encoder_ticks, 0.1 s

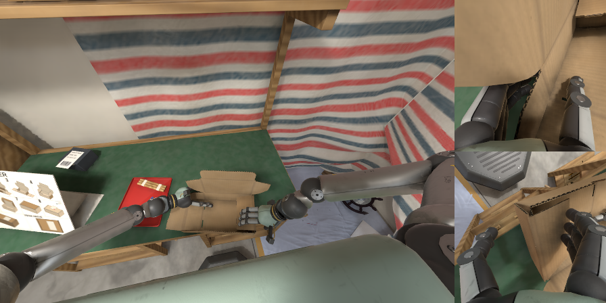R joints 66 67 -116 133 -31 -27 64, 286 -159 799, 9 41 -91, 33 85 42, 108, tips 0 -64 145, 23 62 146, 0 62 147, -23 60 147. L joints 31 47 -79 92 -4 17 107, 478 38 782, 33 -88 -35, -91 -21 -35, 63, tips 0 77 145, 23 12 131, 0 -5 146, -23 -3 145. Torso joints 768. Base. Head -10 50. Camera 127 -14 1490, 63 -11 -77, -17 -99 0
2799,2805,727,3565,1698,1741,2772,108,0,-64,145,23,62,146,0,62,147,-23,60,147,2401,2587,1144,3097,2001,2243,3262,63,0,77,145,23,12,131,0,-5,146,-23,-3,145,768,0,0,2048,1935,2617

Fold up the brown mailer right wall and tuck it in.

2855,2730,741,3568,1546,1709,2878,108,0,-64,145,23,62,147,0,63,147,-23,59,147,2392,2583,1138,3091,2020,2236,3231,63,0,77,145,23,16,128,0,-4,146,-23,-3,145,767,0,0,2048,1935,2617
